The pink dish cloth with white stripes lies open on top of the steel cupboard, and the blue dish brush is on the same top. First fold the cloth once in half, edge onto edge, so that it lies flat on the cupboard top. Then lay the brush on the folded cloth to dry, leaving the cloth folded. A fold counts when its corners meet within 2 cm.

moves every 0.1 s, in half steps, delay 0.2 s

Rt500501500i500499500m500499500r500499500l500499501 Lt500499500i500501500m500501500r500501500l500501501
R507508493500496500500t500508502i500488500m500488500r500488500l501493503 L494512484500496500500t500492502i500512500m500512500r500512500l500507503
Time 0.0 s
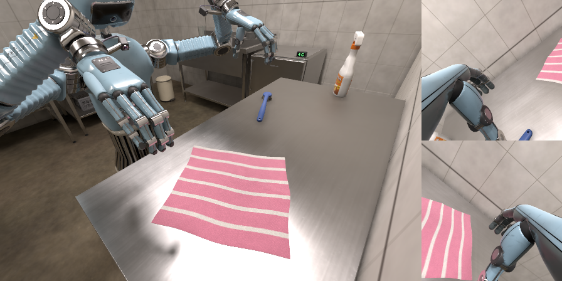C536 R464551332500600500573500432108t516523626i525655627m507655627r489656622l472656603e374544337 L533541427500600500427500568108t516477626i525345627m507345627r489344622l472344603e511542512

R521522481500490500500t500510502i500488500l500491503 L485530459500492500500t500490502l500509503
R530534471500488500500t500510500i500488500m500488500r500488500l500488501 L481542442500490500500t500490500i500512500m500512500r500512500l500513501
R532536469500486500500t500512500i500488500m500488500r500488500l500489499 L481544439500490500500t500488500i500512500m500512500r500512500l500511499
R531534472499486499500t500510500i500488500m500488500r500488500l500489499 L479544443500490500500t500490500i500512500m500512500r500512500l500511499
R533534474499486499500t500508499i500488500m500488500r500488500l500489500 L478544442500488500500t500492499i500512500m500512500r500512500l500511499
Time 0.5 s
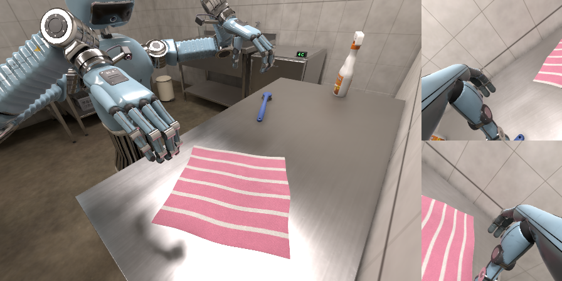C536 R470557327499600500579501439087t516535629i525638627m506639627r489639622l473640607e375548337 L530549416500600500422500563087t516465629i525362627m506361627r489361622l473360607e514545502

R531534472499486499500t500506499i500488500m500488500r500488500l500488500 L480544441500488500500t500494499i500512500m500512500r500512500l500512500e508510440
R531534472500488497500t500505500i500489500m500489500r500489500l500490500 L480544441499490499500t500495500i500511500m500511500r500511500l500506500e505502448
R530534473500488497500t500510500i500495500m500495500r500495500l500495500 L479544443499490499500t500490500i500505500m500505500r500505500l500505500e502508442
R531534472499486499500t500510500i500497500m500496500r500497500l500497500 L479544443500490500500t500490500i500503500m500504500r500503500l500503500e498518432
R533534471499486499500t500511499m500498500 L480544441499490501500t500489499m500502500l500503500e497510436
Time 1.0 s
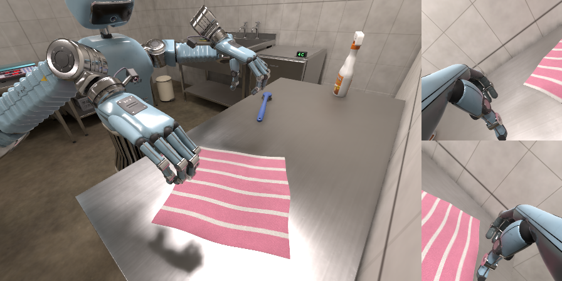C536 R479567319500600500586500449058t516547628i525621627m506621627r489621622l473624606e378554338 L524561399500600500416500554058t516453628i525379627m506379627r489378622l473374606e516548485

R531534472500486500500t500499500i500498500l500499500 L480544441499490501500t500501500i500502500e494500439
R530534473500486500500t500504500i500495500m500497500 L479542443500488500500t500496500i500505500m500503500e492506440
R533532474499486499500t500502500i500499500m500499500 L481542442499488499500t500498500i500501500m500501500
R533534474499488499500t500508500i500497500m500498500 L480544441499490499500t500492500i500503500m500502500
R533532474499488499500t500503499i500502500m500502500 L481546442500490500500t500497499i500498500m500499500
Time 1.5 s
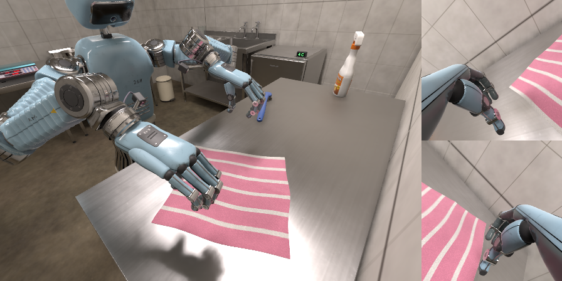C536 R488577311499600501592501462045t516556628i525617627m506618627r489620622l473623606e384557339 L519573383500600500410500544045t516444628i525383627m506382627r489380622l473377606e514551466

R531532472499486499500i500502500 L479544443500490500500i500498500
R531532472499486499500 L479542443499490499500
R524524482499490499500 L484532458499492499500m500499500
R510510494t500499500 L493514483t500501500
hold
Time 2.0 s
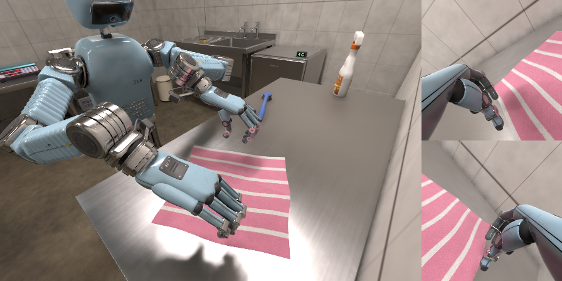C536 R496585304500600501596501473043t516560627i525619627m506620627r489620622l473623606e393559341 L514584369500600501407500536042t516440627i525381627m506381627r489380622l473377606e508556452

hold
R500504500 L501504501
R501524501 L503524500
R504544504 L504544502
R505552506 L504552502e502522511
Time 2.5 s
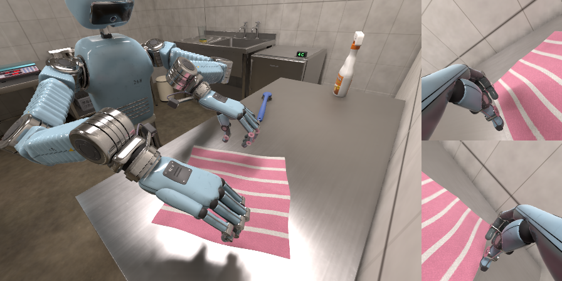C536 R497587304500600500596500473043t516559627i525619627m506620627r489620622l473623606e394561342 L514587368500600500406500535043t516441627i525381627m506381627r489380622l473377606e507558450

R505546506 L504546502
R501536504 L501536501
R500524503 L500524500
R499512501500502500500 L500512500
hold
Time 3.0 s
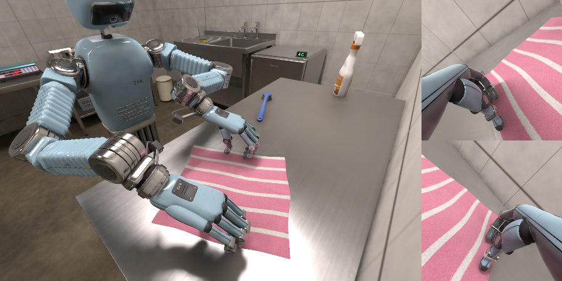C536 R498598305500600500596500473043t516559627i525619627m506620627r489620622l473623606e394566343 L515598368501600500406500535043t516441627i525381627m506381627r489380622l473377606e506563452

hold
R500506500t500499500 Lt500501500
Rt500505499i500495500m500495500r500495500l500495500 Lt500495499i500505500m500505500r500505500l500505500
hold
Rt500505499i500495500m500495500r500495500l500495500 Lt500495499i500505500m500505500r500505500l500505500
Rt500505500i500495500m500495500r500495500l500495500 Lt500495500i500505500m500505500r500505500l500505500
Rt500505501i500495500m500495500r500495500l500495500 Lt500495501i500505500m500505500r500505500l500505500
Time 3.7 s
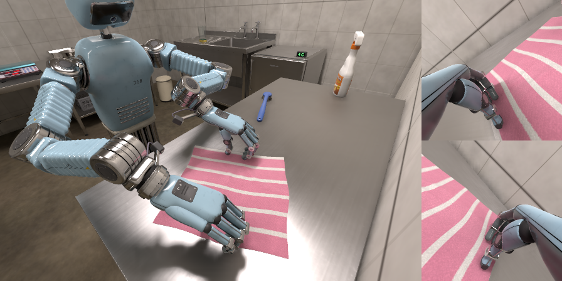C536 R498599305500600500596500473034t516565627i525615627m506615627r489616622l473618606e394567343 L515598367501600500406501535034t516435627i525385627m506385627r489384622l472382606e506563452

Rt500505500i500495501m500495501r500495500l500495500 Lt500495500i500505501m500505501r500505500l500505500
Rt500506499i500495500m500495500r500495500l500495500 Lt500495499i500505500m500505500r500505500l500505500
Ri500495500m500495500r500495500l500495500 Lt500496499i500505500m500505500r500505500l500505500
Ri500495500m500495500r500495500l500495500 Li500505500m500505500r500505500l500505500
Rt500501500i500495500m500495500r500495500l500495500 Li500504501m500505500r500505500l500505500
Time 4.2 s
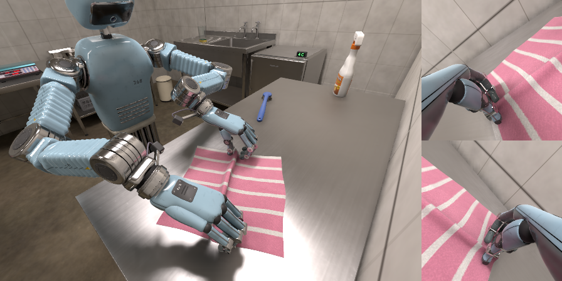C536 R498599305500600500596500473019t516572626i525607627m506608627r489608622l473610606e394567343 L515598367501600500406501535019t516428626i525393627m506393627r489392622l472390606e506563452

Ri500495500m500495500r500495500l500495500 Li500504501m500504500r500505500l500505500
Ri500495500m500495500r500495500l500495500 Li500504501m500504501r500505500l500505500
Rt500494502i500495501m500495501r500495500l500495500 Lt500495499i500505500m500504500r500505500l500505500
Ri500495500m500495500r500495500l500495500 Lt500495500i500505500m500505500r500505500l500505500
Ri500495500m500495500r500495500l500495500 Li500505500m500505500r500505500l500505500
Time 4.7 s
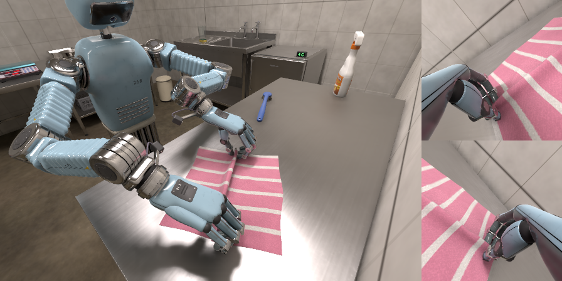C536 R497598305500600500596500473009t516575626i525600627m506601627r489601623l472603606e394567343 L515598368501600500406501535010t516425626i525399627m506399627r489399623l472397606e506563452

Ri500495500m500495500r500495500l500495500 Lt500501500i500505500m500505500r500505500l500505500
Ri500495500m500495500r500495500l500495500 Lt500501500i500505500m500505500r500505500l500505500
Ri500495500m500495500r500495500 Lt500495499i500505500m500505500r500505500
Rt500507497i499495499m500496499 Lt500495499i500505500m500504500
Rt501512496i499495499m500496499 L499506501t500497499i499502500m500501500
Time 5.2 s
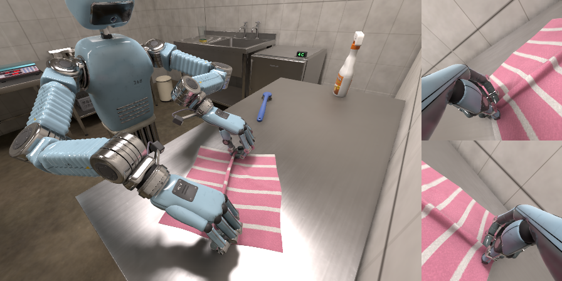C536 R498598305500600500596500473005t516571628i525592627m506593627r489593622l472595606e394566343 L515598368500600500406500535000t516423626i525406627m506406627r489407622l472405606e506563452

Rt501516495i498494498m500496499 Lt501492498i498505499m500503499
Lt501488496i498507498m500505498
R500502500 L501504501t501487495i498508497
R497484505500502500500t501512496 L504486504500502500500
R492462512500506500500 L507462507500506500500
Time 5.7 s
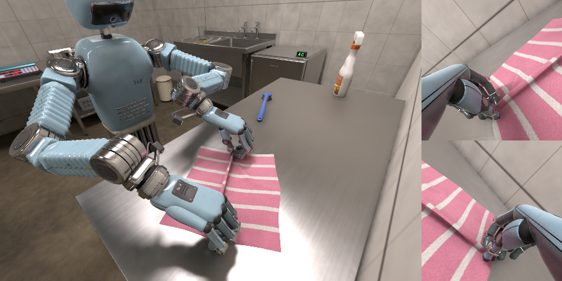C536 R497599305500600500596500473000t516576626i525589627m507590627r489590622l472593606e394567343 L515598368500600500406500535000t516421627i525408628m507407628r489410622l472407606e506563452

R484442530500514500500 L510444515500514500500
R476438545500520500500 L514440522500522500500
R471442555500524500500e467478489 L520440528500526500500
R468442560500528500500 L522442528500528500500
R466442562501528501500 L521442530499528501500
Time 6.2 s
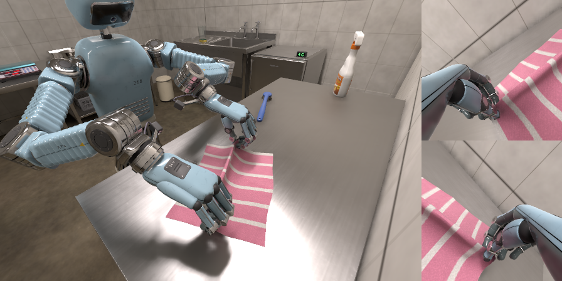C536 R493587313500600500592500461000t516576626i525589627m507590627r489590622l472593606e387563340 L518587371501600500412500547000t515421626i525408627m507407627r489410622l472407606e511556461

R466442562501528501500 L521442530499528501500
R466442562501528501500 L524442530500528500500e513464560
R466442562501528501500 L522442528500528500500
R468440563501528501500 L522442528500528500500
R469444559501526501500 L521446527500526500500
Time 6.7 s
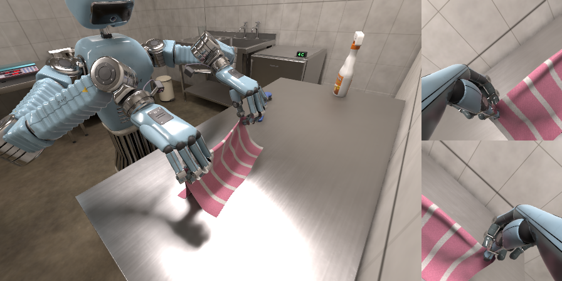C536 R484571330501600499578499437000t516576625i525589627m507590627r489590622l472593606e387556339 L524571379501600500428500569000t515421626i525408627m507407627r489410622l472407606e515547478

R481466536501516504500 L513466518500516500500
R494490511501506504500
hold
hold
hold
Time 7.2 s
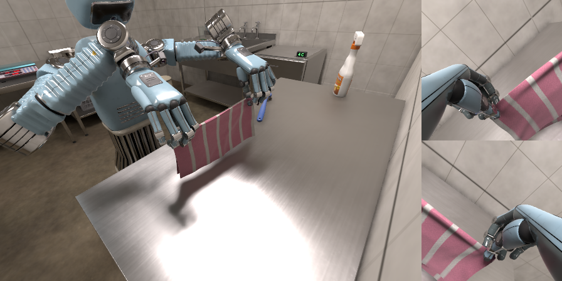C536 R479562339501600500567499426000t516577625i525590627m507590627r489590622l472593606e392552339 L527561384500600500439500580000t516421626i525408627m507407627r489410622l472407606e516544484

hold
hold
R497500500
hold
hold
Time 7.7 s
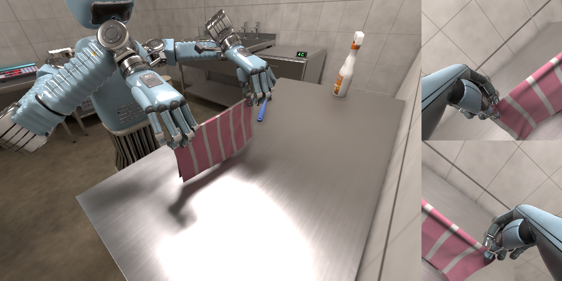C536 R479562339500600500567500426000t516577625i525590627m507590627r489590622l472593606e392552339 L527562383500600500439500579000t516421626i525408627m507407627r489410622l472407606e516544484

hold
hold
hold
hold
hold
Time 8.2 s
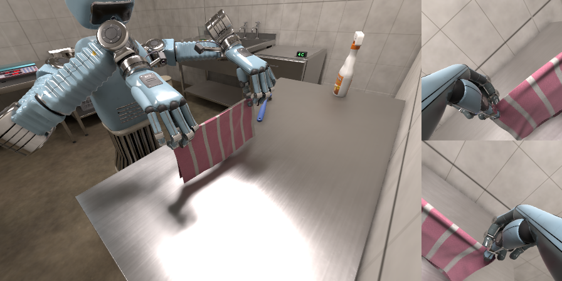C536 R479562339500600500567500426000t516577625i525590627m507590627r489590622l472593606e392552339 L527562383500600500439500579000t516421626i525408627m507407627r489410622l472407606e516544484

hold
hold
hold
hold
hold
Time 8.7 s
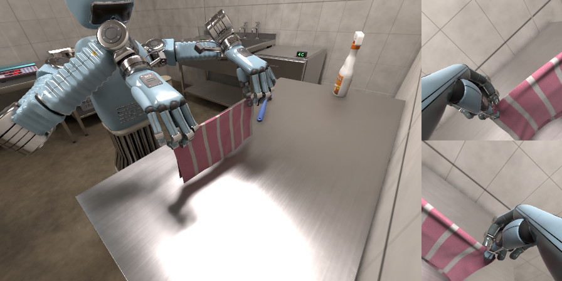C536 R479562339500600500567500426000t516577625i525590627m507590627r489590622l472593606e392552339 L527562383500600500439500579000t516421626i525408627m507407627r489410622l472407606e516544484

hold
hold
hold
hold
hold
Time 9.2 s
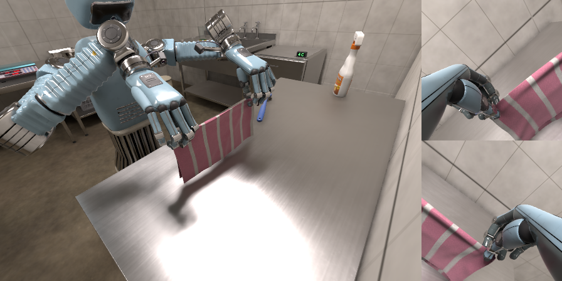C536 R479562339500600500567500426000t516577625i525590627m507590627r489590622l472593606e392552339 L527562383500600500439500579000t516421626i525408627m507407627r489410622l472407606e516544484

hold
hold
R502502496 L504502499
R520516477 L521516479
R537532457 L541534459
R546542446 L548544449
